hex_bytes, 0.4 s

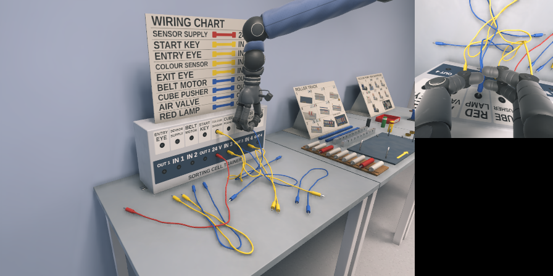R 159 315 918, -2 100 2, -72 0 -70, 0, tips 0 -12 159, 15 6 159, -15 10 161. Base. Camera 493, 0 36 93, 100 1 0

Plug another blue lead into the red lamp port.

7A37EF8248028067F7FFF800800800800800800800800800800800800
